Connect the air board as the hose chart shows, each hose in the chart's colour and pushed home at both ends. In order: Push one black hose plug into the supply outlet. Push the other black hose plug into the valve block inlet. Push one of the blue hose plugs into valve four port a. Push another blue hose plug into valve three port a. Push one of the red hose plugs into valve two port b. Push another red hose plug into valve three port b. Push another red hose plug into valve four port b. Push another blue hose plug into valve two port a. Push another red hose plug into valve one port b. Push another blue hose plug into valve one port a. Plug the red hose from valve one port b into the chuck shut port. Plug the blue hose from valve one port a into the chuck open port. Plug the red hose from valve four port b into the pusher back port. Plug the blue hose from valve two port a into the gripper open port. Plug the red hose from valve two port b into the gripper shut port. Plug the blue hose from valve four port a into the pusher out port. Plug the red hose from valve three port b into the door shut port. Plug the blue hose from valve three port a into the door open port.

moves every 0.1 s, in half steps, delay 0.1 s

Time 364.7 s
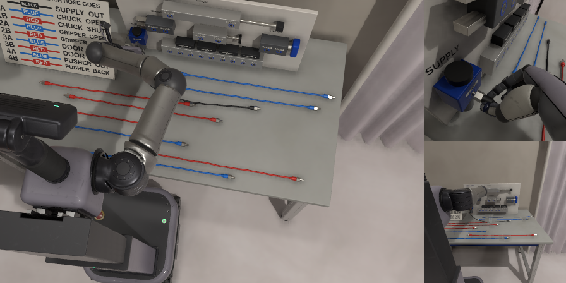C572 R429847449495581558597517485001t513530604i513549605m505537560r492534553e467788388

Ri506470482r500500498
Rm500500497r500500498
Rr500500498
hold
Rm500500498r500500498
hold
R499498495
R497498493m500500498r500501499
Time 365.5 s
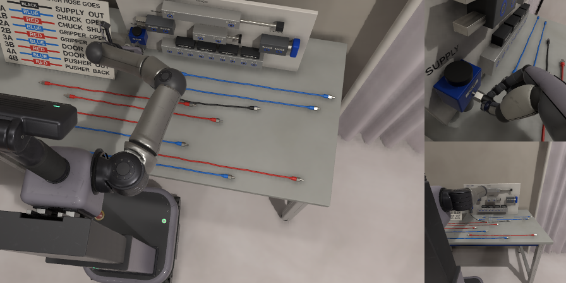C572 R429847449495581558597517485000t513530604i514549605m506537555r492534549e467788388

R498498492
R496498491
Rm500501499r500501499
R498498492
hold
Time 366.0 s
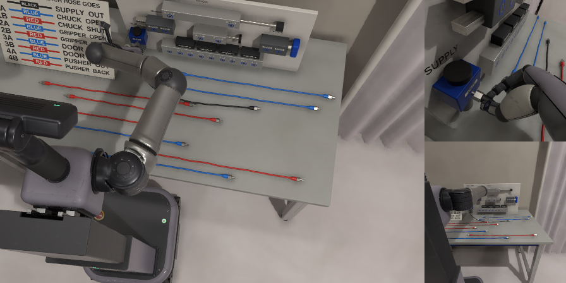C572 R429847448495581558597517485001t514530604i514549605m506537553r492535548e467788387

hold
R496498491
R497498489
R497498486
R497498486
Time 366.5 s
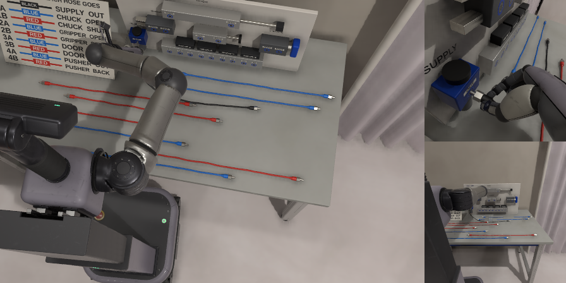C572 R429847447495581558597517485001t513530604i514549605m506538553r492535547e468788387

Rt504527487i505473486r499501499
hold
Rt506527487
hold
hold
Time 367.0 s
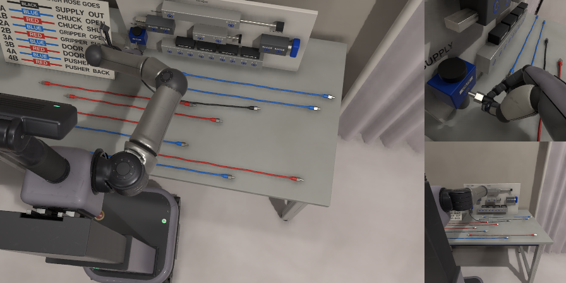C572 R429847446495581558597517485001t511530604i513549605m506538553r491536546e468788387

R498498499498504499500
R498498499497508501500
R497496501495514501500
R497496501493516500500
R496496500493514500500
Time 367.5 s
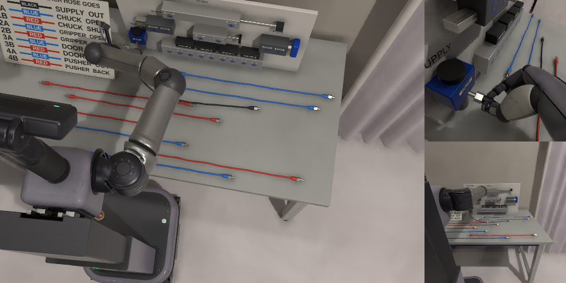C572 R429847446499583555596517476001t511530604i513549605m506538553r491536546e466788388

R497496498496512500500
Rt507527487
hold
hold
hold
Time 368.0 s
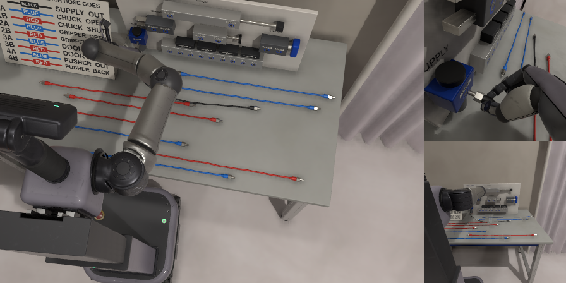C572 R429847446501584554595517472001t513530604i513549605m506538553r491536546e464788389

hold
R497500498499492502500
R497500498497484501500
R497500501
R498500503500492500500
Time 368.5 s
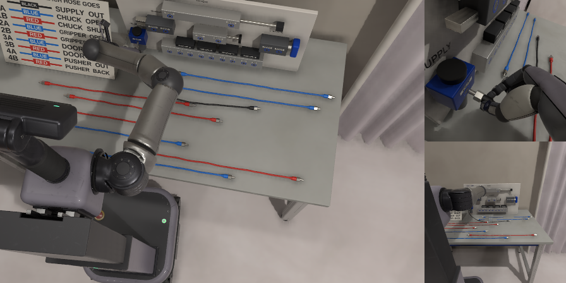C572 R428847446497585553596517478001t514530604i513549605m506538553r491536546e465788388

R500500504
R500498504
R501498505
R500498507
hold
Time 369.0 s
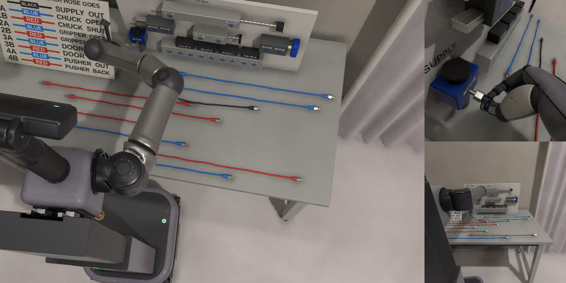C572 R429847448497584554596517479001t513530604i513549605m506538553r491536546e465788388

Rt505529485i506472484
Rt505532483i507469482
hold
hold
R500498504t506531483
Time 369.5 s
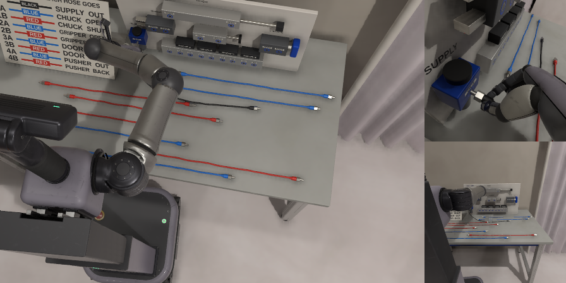C572 R429847448497584554596517479001t513530604i513549605m506538553r491536546e465788388

R499498506
hold
hold
hold
hold
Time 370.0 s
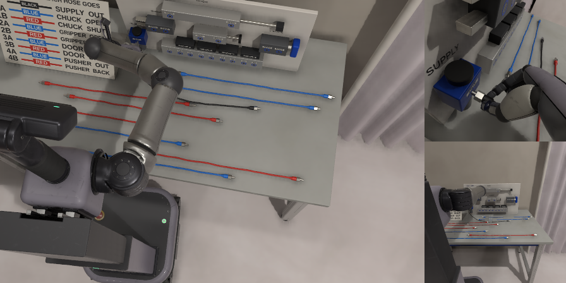C572 R429847449497584554596517479001t513530604i513549605m506538553r491536546e465788388

R500500504
R500500507
R499500509
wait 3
R499500509
R500500512
hold
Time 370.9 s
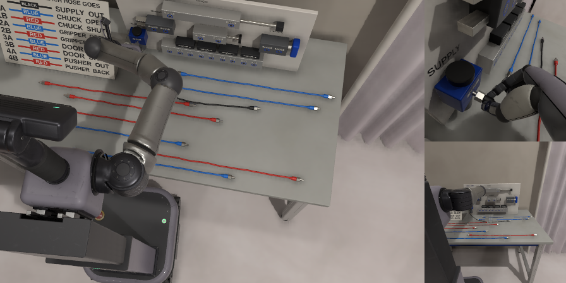C572 R429847449497585553596517479000t512531604i513550605m506538553r491536546e464788389

hold
hold
R501500510
hold
hold
R501502510
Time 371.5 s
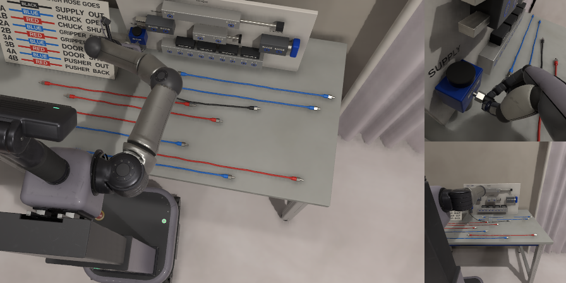C572 R429847449497585553596517479000t511531604i513550605m506538553r491536546e465788389

R499502509
hold
R497502510
R497500510
hold
R497498510t508530484i507468481
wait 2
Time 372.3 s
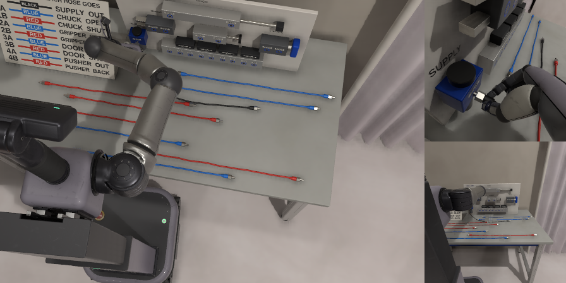C572 R429847449497585553596517479000t512531604i513550605m506538553r491536546e464788389

R499498509
R500498507
hold
R500500507
hold
R500502507
hold
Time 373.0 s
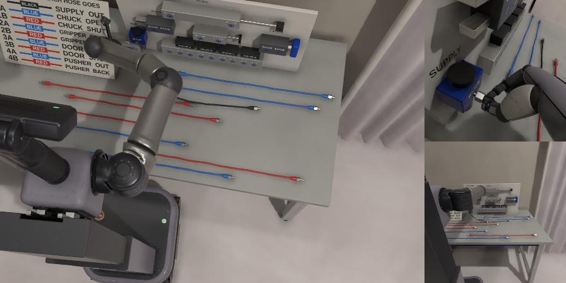C572 R429846449497585553596517479000t512531604i513550605m506538553r491536546e465788389

hold
hold
R502500508
R501500510
hold
R500502512
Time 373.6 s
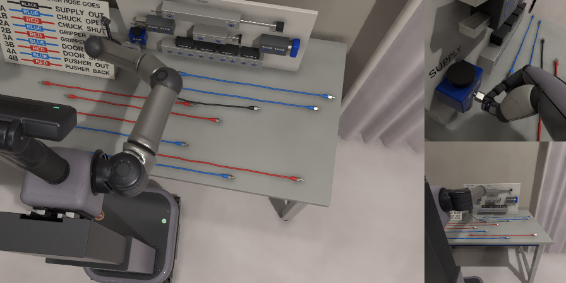C572 R429847449497585553596517479000t512531604i513550605m506538553r491536546e465788389

R498502511
R497500512t509530484
hold
R500500512
R503500511
R503502511
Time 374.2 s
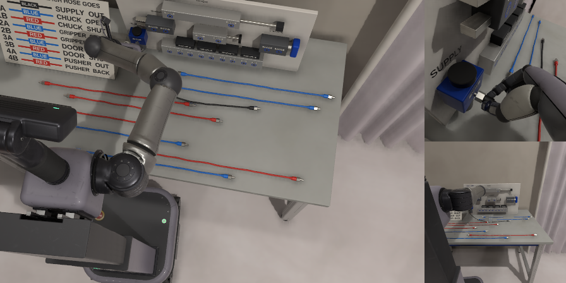C572 R429846450497585553596517479000t512531604i513550605m506538553r491536546e464788389

hold
R500502512
hold
R497500512
R498498511e498506499
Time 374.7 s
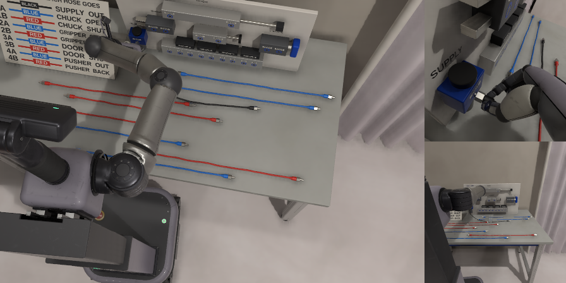C572 R429847450497585553596517479000t512531604i513550605m506538553r491536546e464788389

R499498509
hold
R500502507
hold
hold
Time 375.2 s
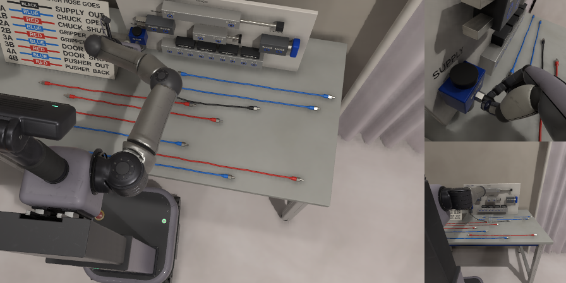C572 R429846450497585553596517479000t513531604i513550605m506538553r491536546e464789388

hold
R502500508
R501502510
R503502511
R500502512
R500502512
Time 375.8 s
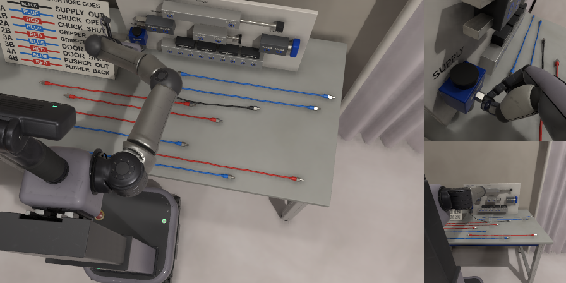C572 R429847450497585553596517479000t513531604i513550605m506538553r491536546e464789388

hold
R502500513
hold
hold
hold
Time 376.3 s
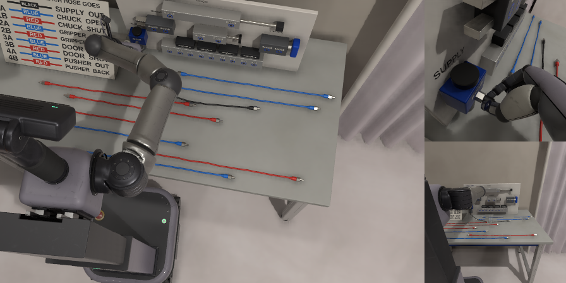C572 R429846450497585553596517479000t513531604i513550605m506538553r491536546e464789389

R500502512
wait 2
R499502506
R500502500
R498502496
R497500493
R496500491
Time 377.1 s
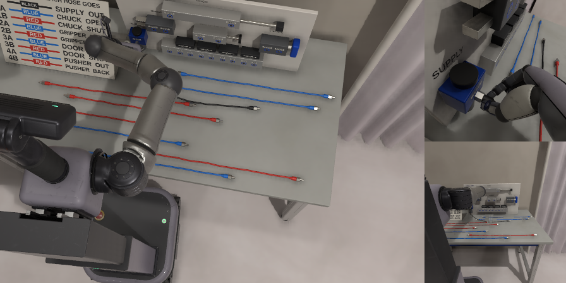C572 R429847450497584554596517479001t514531604i513549605m506538553r491536546e465788388

R497500489
R498498487
R497498486
hold
hold
